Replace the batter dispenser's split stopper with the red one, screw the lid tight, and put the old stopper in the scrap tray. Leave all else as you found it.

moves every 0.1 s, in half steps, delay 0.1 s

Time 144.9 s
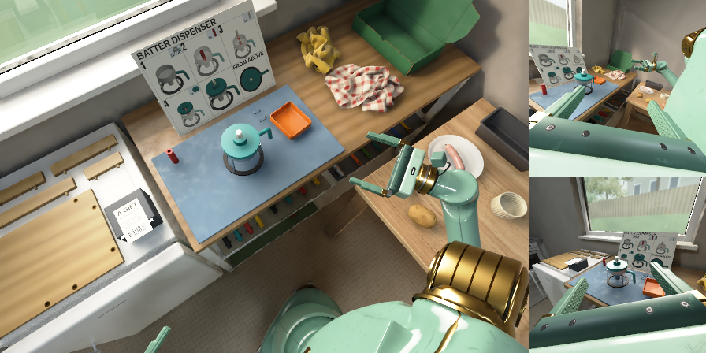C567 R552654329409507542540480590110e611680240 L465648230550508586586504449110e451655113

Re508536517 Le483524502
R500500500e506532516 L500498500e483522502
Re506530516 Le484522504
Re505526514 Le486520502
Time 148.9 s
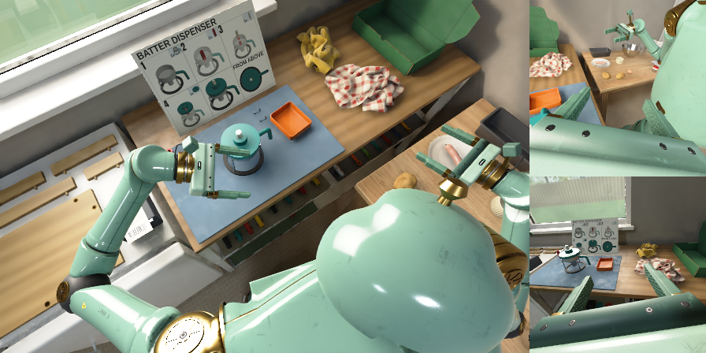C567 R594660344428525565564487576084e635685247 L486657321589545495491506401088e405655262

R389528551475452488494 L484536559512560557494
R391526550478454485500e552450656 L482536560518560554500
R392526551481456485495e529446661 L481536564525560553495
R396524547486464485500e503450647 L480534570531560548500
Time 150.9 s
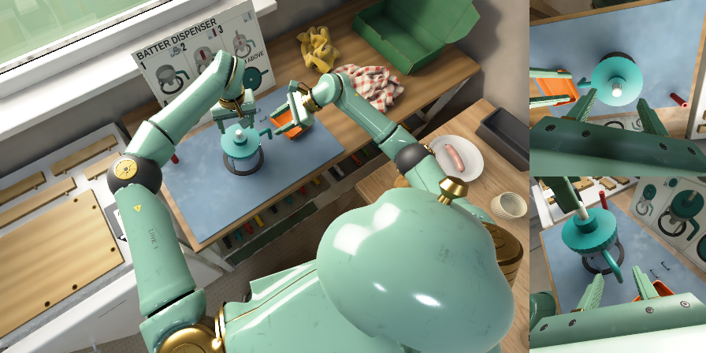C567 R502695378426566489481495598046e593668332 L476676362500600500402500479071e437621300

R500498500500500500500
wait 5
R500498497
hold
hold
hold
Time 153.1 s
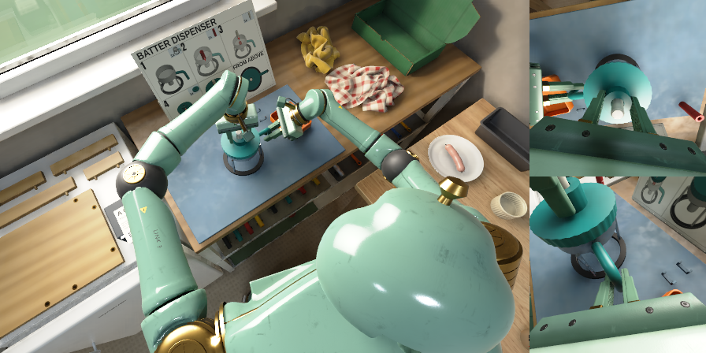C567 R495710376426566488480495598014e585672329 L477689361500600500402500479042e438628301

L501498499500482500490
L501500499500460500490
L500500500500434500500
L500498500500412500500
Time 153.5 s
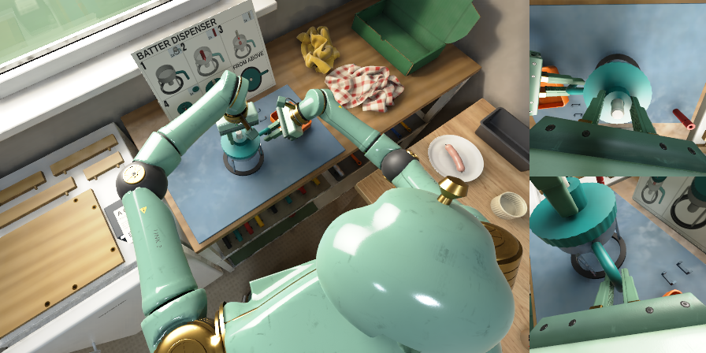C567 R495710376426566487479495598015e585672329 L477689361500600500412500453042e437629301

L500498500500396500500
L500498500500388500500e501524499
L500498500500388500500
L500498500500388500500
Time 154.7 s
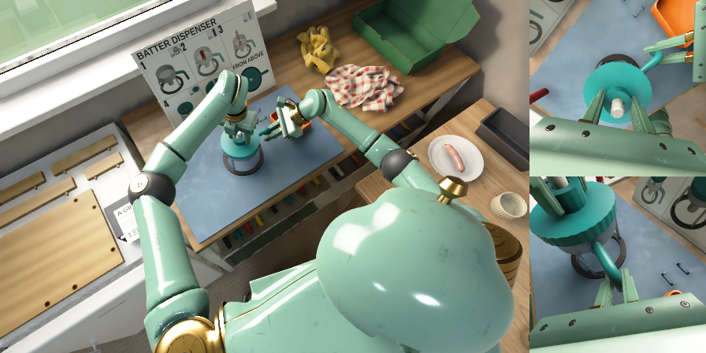C567 R495710376426566487479495598015e585673329 L476689362500600500599500486042e438639300

L500496497500388500500
L502496496500388500500e500496500
L502496496500388500500
L502496496500388500500e500496500
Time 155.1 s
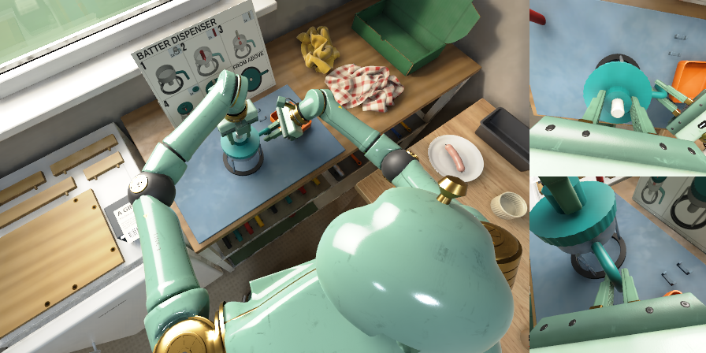C567 R495710376425566488479495598015e585672329 L476689361500600500576500565042e438639300

L503498497499388499500e499492501
L503498497499388499500
L503498497500388500500e500500500
L503498497500388500500e499496499
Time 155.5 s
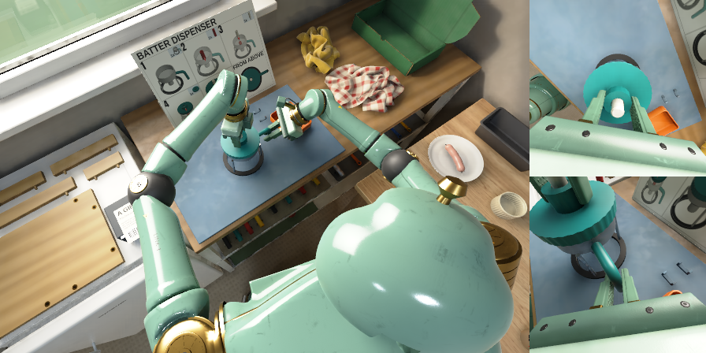C567 R495710376425566487479495598015e585673329 L476688361500600500501500600042e438639300

L503498497500388500500
L503498497500390500500e500500500
L503498497500398500500
L503498500500414500500
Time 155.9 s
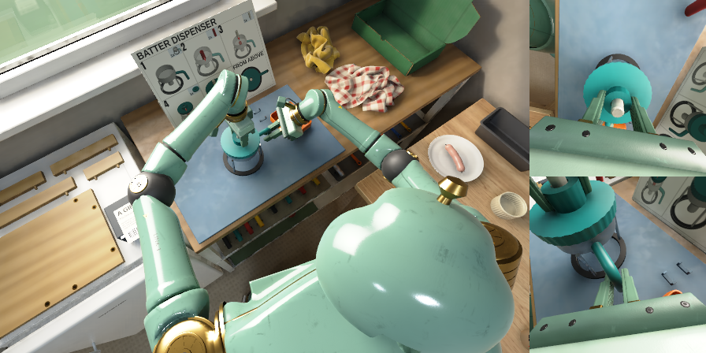C567 R495710376425565487479495598015e585673329 L477688361500600500428500569042e438639300

L503498500500436500500
L501500499501458499517
L501500499501480499500
L503500500500494500500
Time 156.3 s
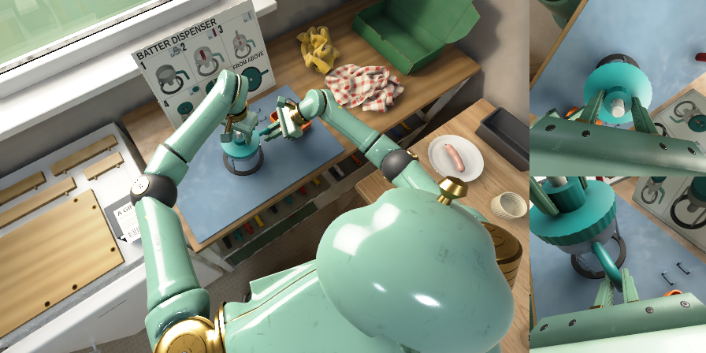C567 R495710376426566488480495598015e585673329 L477688361500600501409500541059e439641300

L500498500
L499498499500504500500
L499498499500518500500
L500496500500536500500
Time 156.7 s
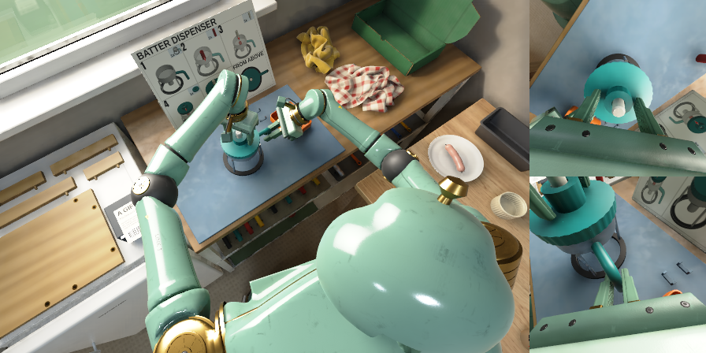C567 R495710376426566488479495598015e585673329 L477688361500600500411500545059e439641300

L500496500500560500500
L500498497500578500500
L500498497500580500500
L499498499501576499500
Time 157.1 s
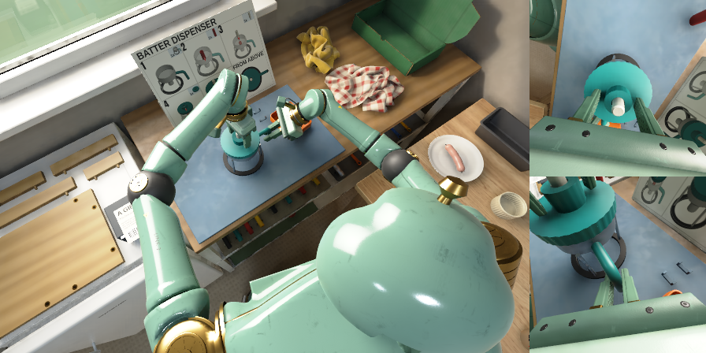C567 R495710376426566488479495598015e585673329 L477688361500600500445500584059e438637300

L500498500500558500500
L501498499500538500460
L501498499500518500460
L500498497500506500460
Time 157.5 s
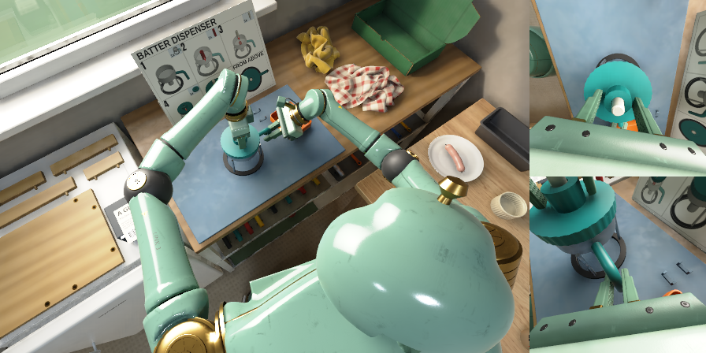C567 R495710376426566488480495598015e585672329 L477688361500600500474500597042e438636300

L500498497500500500490
L500498497500496500490
L500498497500482500490
L501498499500464500500
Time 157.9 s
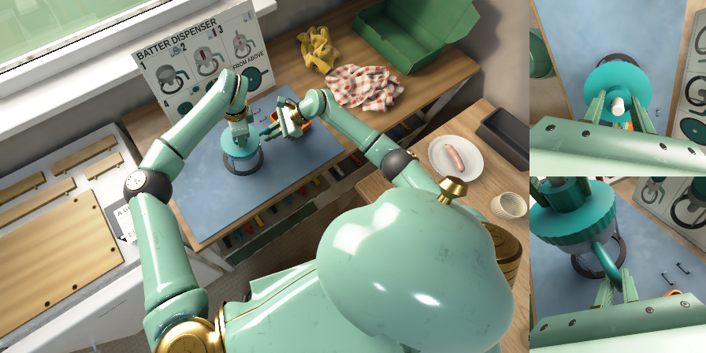C567 R495710376426566487479495598015e585672329 L477688361500600500469500595042e438636300

L501498499500440500500
L501498499500422500500
L501498499500420500500
L501498499500424500500
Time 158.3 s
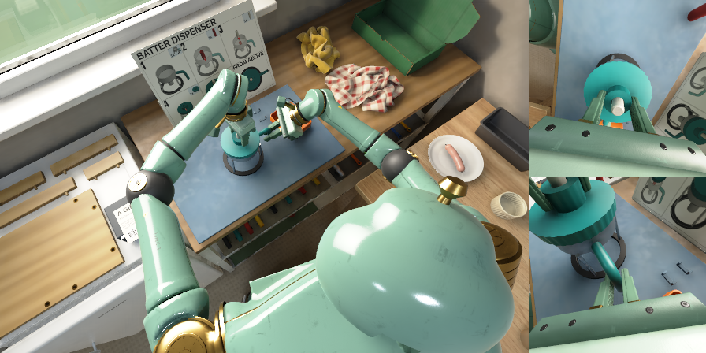C567 R495710376426566487479495598015e585673329 L477688361500600500426500567042e438638300

L500498497500442500500
L500498497500462500500
L500494497500480500500
L502492496
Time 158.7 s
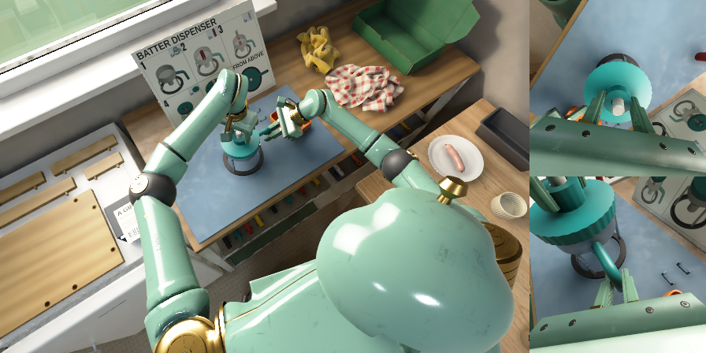C567 R495710376426566487479495598015e585672329 L477688361500600501408499540042e438640300

L502492496
hold
hold
L501498499
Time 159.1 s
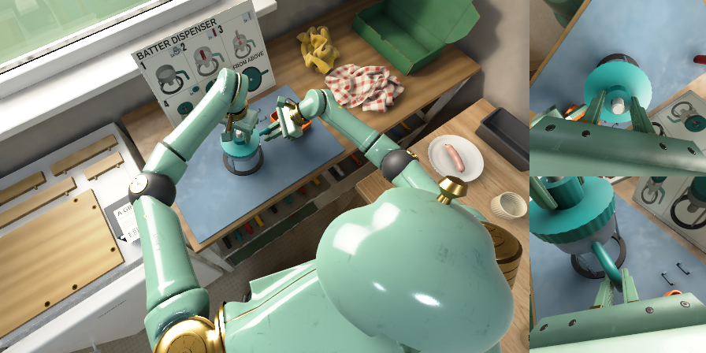C567 R495710376426566487479495598015e585673329 L477687361500600500408499540042e438639300

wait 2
L501490499500504500500
L501478499500510500500
L500456497499520499500
L497436494499532499500
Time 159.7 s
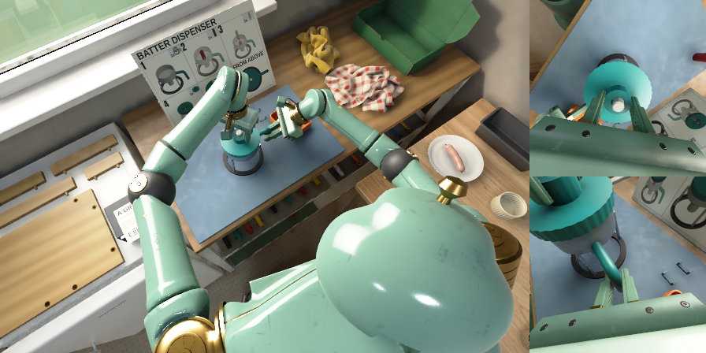C567 R495710376426566488480495598015e585672329 L477684361500600500411500545042e438636301

L491428481500550500500
R501498499501500501532 L484432463500564500500
L474452437500574500500
L464476414499580501500
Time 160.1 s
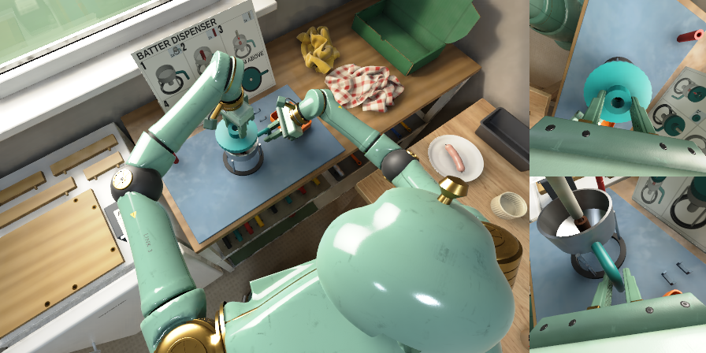C567 R495710376425565488480495598046e585673329 L474669356500600501436500576042e430626297

L454506403497582500500
L453532402497582500500
L457558409497584500500
L463576422497584500500
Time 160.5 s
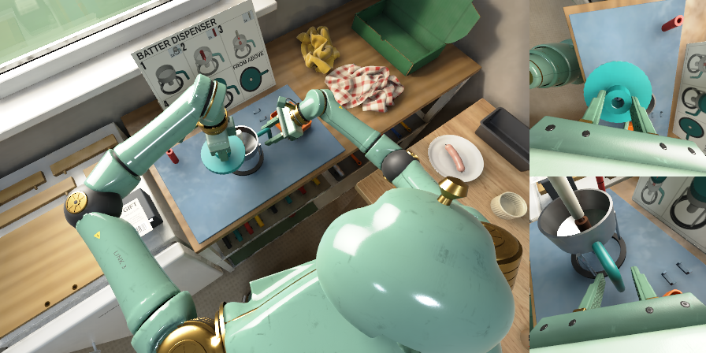C567 R495710376425565488480495598047e585673329 L465673336500600501492499600042e413628283

R503494500 L475592444497582500500
R507484502 L487602466500580500500
R518464502 L495604483500576500500
R526444498500504500500e530492505 L497594491500566500500
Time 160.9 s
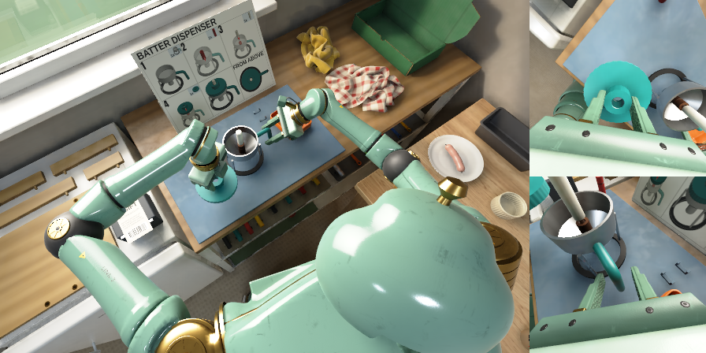C567 R496707376425565488480495598047e588672330 L460693325500600500551500586042e408636276

R522424488499510499500e537494501 L499570496500548500500
R514412476499516499500 L499542496501530499500
R497408465496526498500 L497520497501516499500
R481412453494534500503
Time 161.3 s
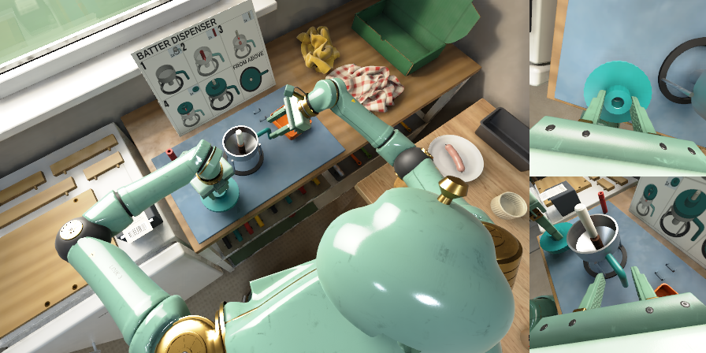C567 R500690373425566495489495599047e596670330 L460707325501600499576500565042e408640275

R468418448496538498500
R461428449496538498495e476496506
R451446458496536498500e454498507
R446466468497532500500e451486512
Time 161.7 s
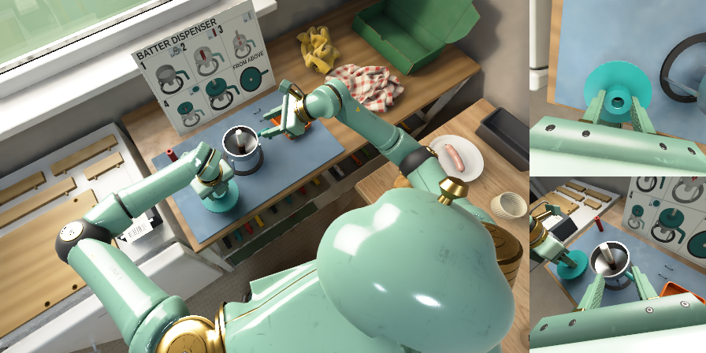C567 R493674363427567514517499598045e591669331 L460707324501600500576500565042e408640275

R451484480497524500500e465478516
R465496489499516499500e477478513
R483500497500508500500e488488508
hold
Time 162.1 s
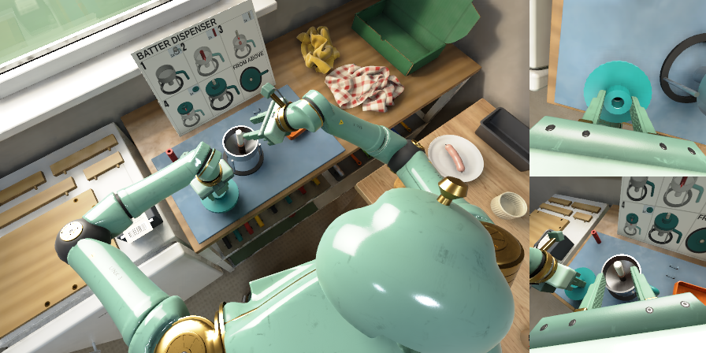C567 R484671359431568525533500594045e585665334 L460707325501600500576500565042e408640275

hold
R501498499
hold
hold
R493510501e500494503 L501508499
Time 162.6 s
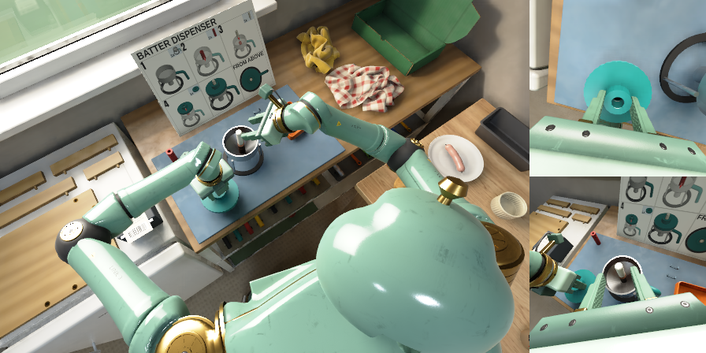C567 R483671359431568525533500594045e586665334 L460707325501600500576500565042e408640275

R486522505500498500500e498492504 L501516499
R476536509500496500500 L500526500
R467548511 L501530499
R466550510500498500500 L501524499
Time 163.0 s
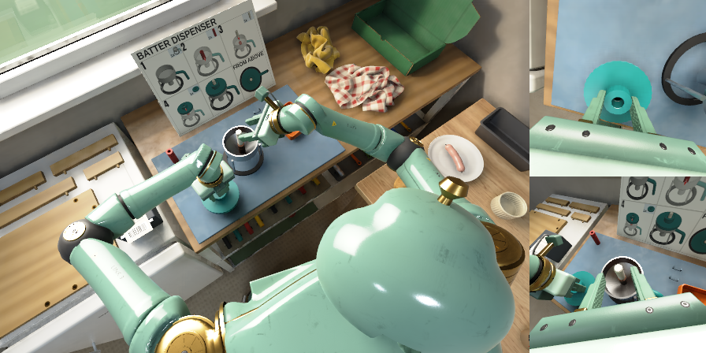C567 R479677361430568524532500595045e583666333 L460712325501600499576500565042e409643276

R470540509 L500512500
R479526506 L501506499
R487516504500500500460 L501502499501500501519
R494506500500500500460
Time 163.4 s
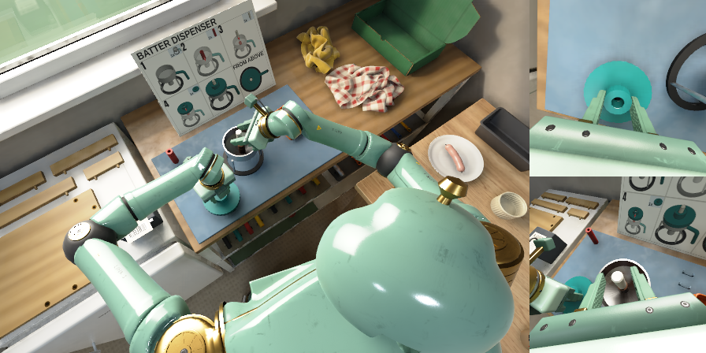C567 R473685363430568523531500595045e578669332 L460714325500600500576500565042e409644276

R499502499501500501460
hold
R500498500500500500500 L501496499
R499492501 L501484499
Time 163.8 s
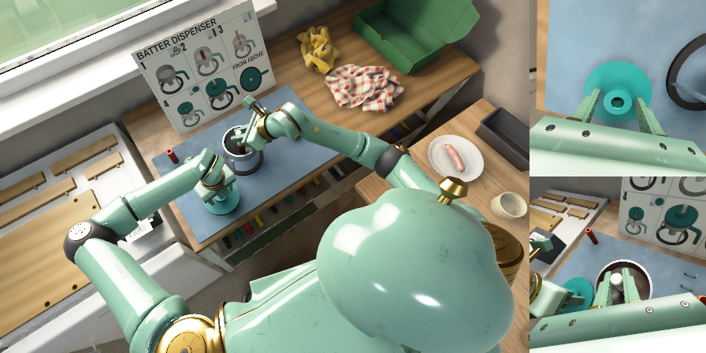C567 R473686362430567523531500595017e578669331 L460715325500600500576500565061e409644276

R500482500 L500466500500504500488
R503462500 L499438501506514503500
R508446500 L500414506512526508500
R524440499 L505406517519540509500
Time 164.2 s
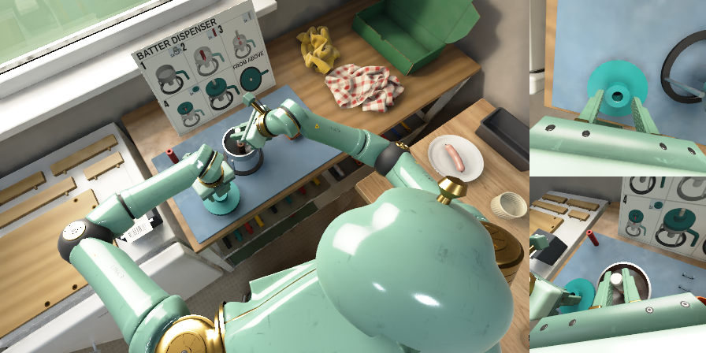C567 R473680363430568523531500595017e578665334 L460705325498600503581499559049e408637275

R545446499 L512408530524552511500
R576462500 L523420555528560510500
R599480501 L534436578529564508492
R603498503 L545460595532564505500
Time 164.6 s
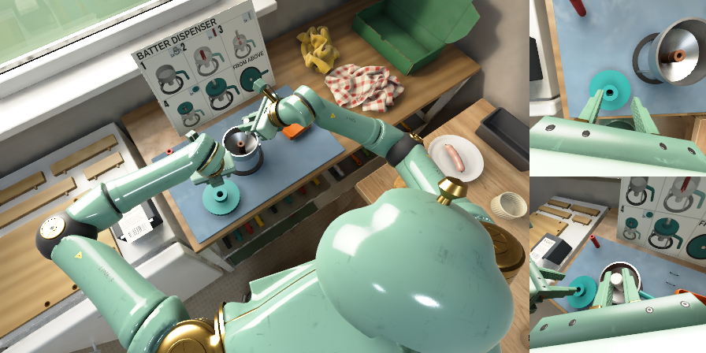C567 R486670363430567524531499595017e592662336 L463686334497597523598498522049e409627278

R593512501 L550484601533562500492
R571512500 L547502595530558497500
R545508499e539510483 L542510584527552497500
R521506499e516508491 L533510562520538495500
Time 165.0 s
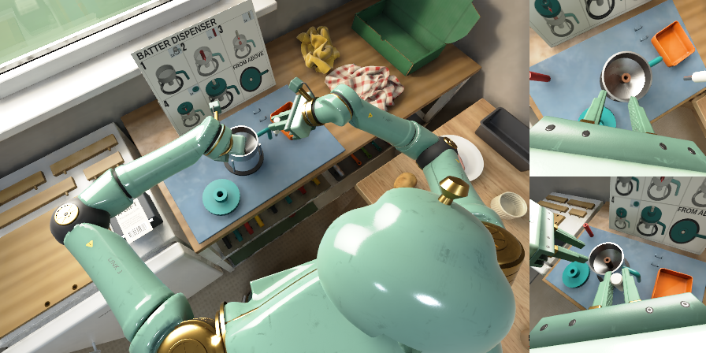C567 R503672363430567523531500595017e606663332 L473683355511590542597499477039e414631284

L523510539514524495500
L509506519509512497500
hold
hold
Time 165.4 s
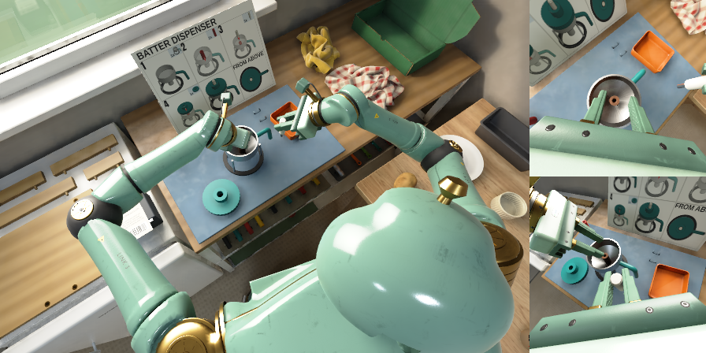C567 R505672364430568523531500595017e607664332 L477685363519586548592500461039e415634285

hold
L501512499
L501526499
L500542500499500499500
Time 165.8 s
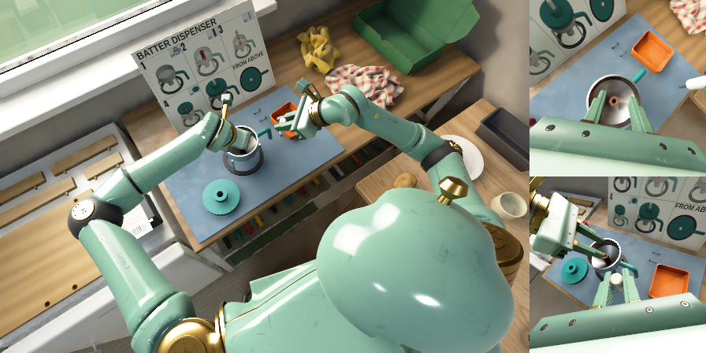C567 R505672364430568523531500595017e607664331 L477688363520586548592500462039e416635285

L497552500
L499552499
L501542499
L501530499
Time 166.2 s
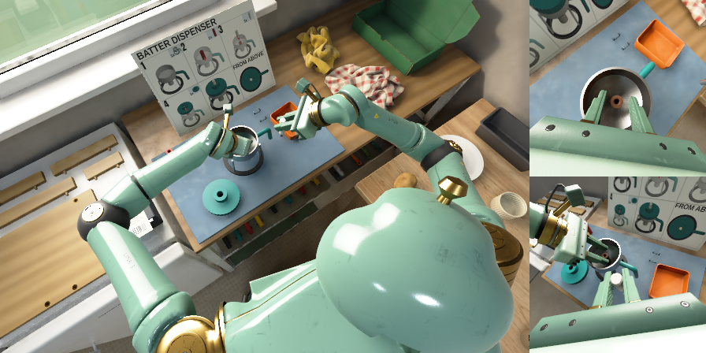C567 R505672364430568523531500595017e607664332 L477698363520586547592499462039e417641285

L501520499
L500508500
L499502499
hold
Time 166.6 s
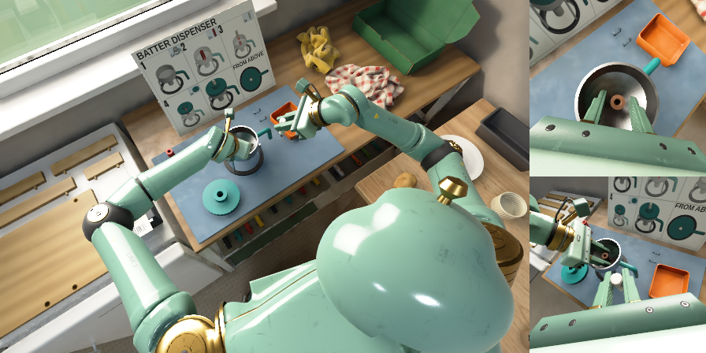C567 R505672364430568523531500595017e607664332 L477701363520586547592499462039e417643285

L499498499500500500461
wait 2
L501500499
L501496499
L501490499
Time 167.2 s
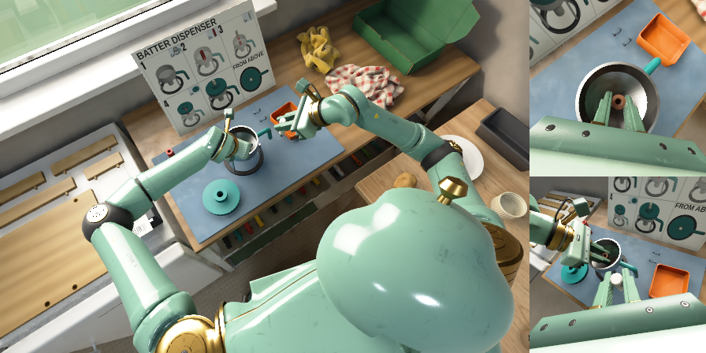C567 R505672364430568523531500595017e607664332 L477701363520586547592499462021e417643285

L500474500
L500456500
L500434497500502500500
L500416494
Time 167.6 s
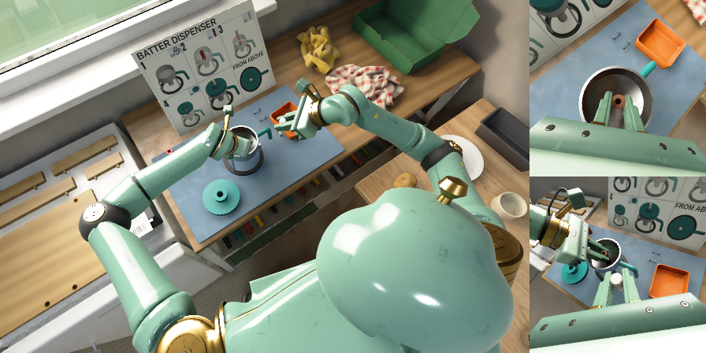C567 R505672364430568523531500595017e607664331 L477694363520586547592499462021e416638285

L506410489500502500500
L516418477500504500500
L531438457500508500500
L544464435499510501500
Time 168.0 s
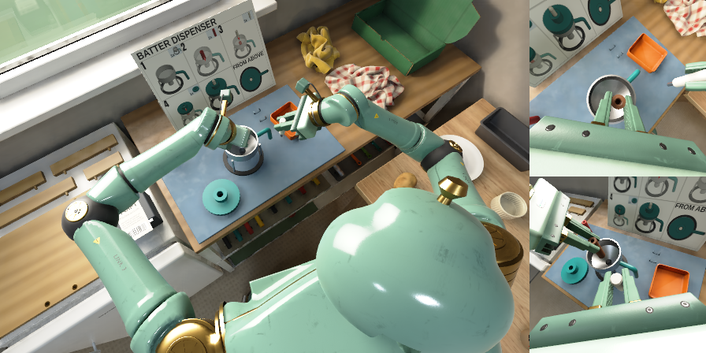C567 R505672364430568523531500595017e607664331 L479676359522586547591500459021e414629284

L554494420499512501500
L557522417499512499500
L551548428499512499500
L536570448500510500500
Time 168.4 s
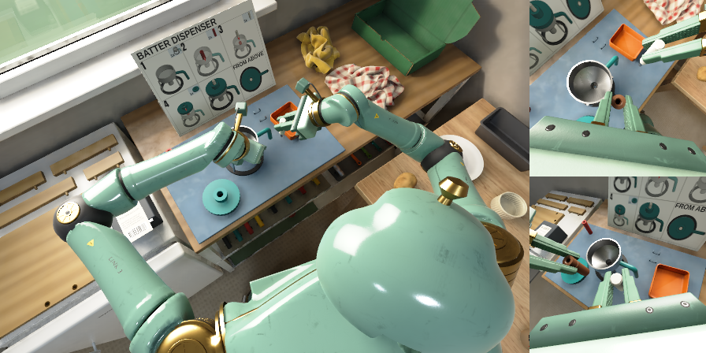C567 R505672363430568523531500595017e607664331 L491677343525586545588500452021e413631283

L524584467500508500500
L512590483499506499500
L505578493500506500500e503542494
L500554497e504528496
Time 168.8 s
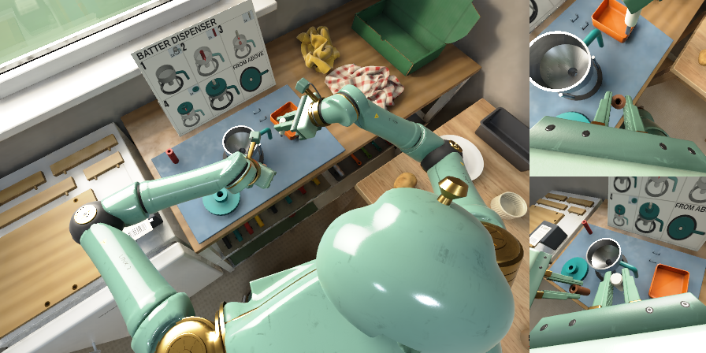C567 R505672364430568523531500595017e607664332 L495695337528586543585499447021e415641283

L500530497e502516496
Le500506497
hold
hold
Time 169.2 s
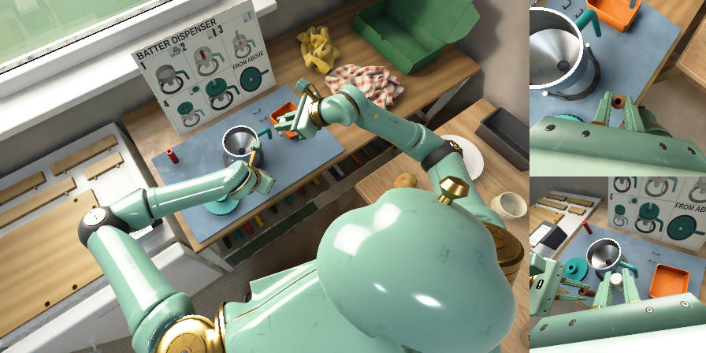C567 R505672364430568523531500595017e607664331 L495701337528586543584500446021e415643282

hold
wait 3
L500506500
L500514500
L501520499
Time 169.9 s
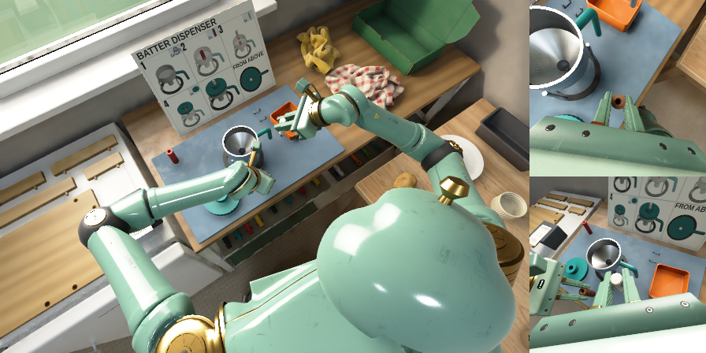C567 R505672364430568523531500595017e607664331 L495702337528586543584500446021e415644282

L501522499
L500518497
L499510499500500500521
hold
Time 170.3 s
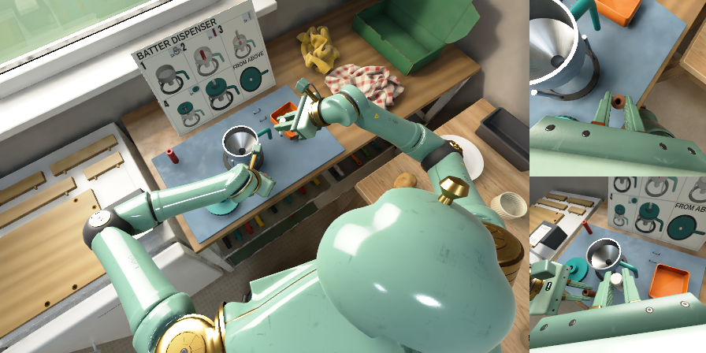C567 R505672364430568523531500595017e607664331 L495706337528586543584500446036e416647282

hold
L501500499
L501498499
L499484499
L496466498
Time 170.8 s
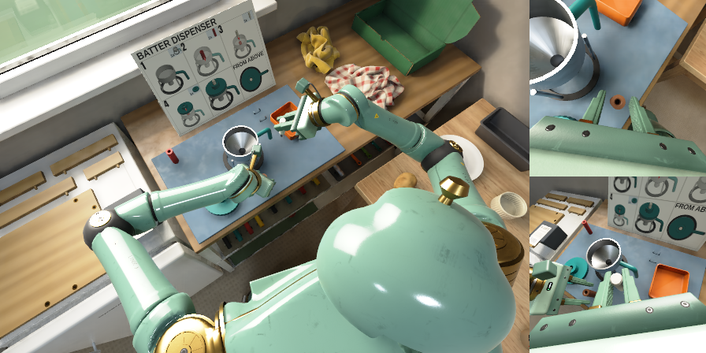C567 R505672364430568523531500595017e607664331 L495705337528586543584500446042e415646282

L490446501500498500500
L480434505500494500500
L454440515500488500500
L427456524500482500500
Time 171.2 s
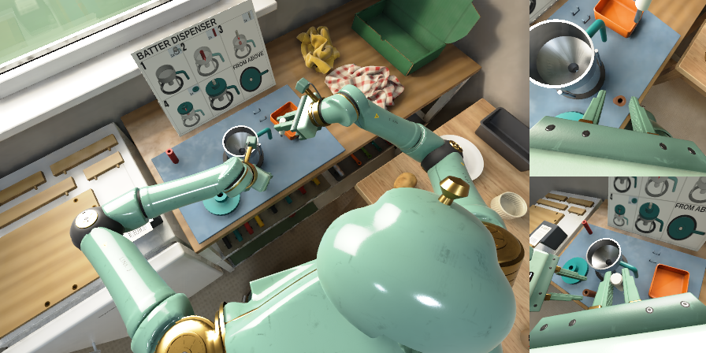C567 R505672364430568523531500595017e607664331 L491694338526586544586500449042e413641281

L404478532500478500500e462476459
L391496535500476500500
L385502535500474500500
L381500534500474500500
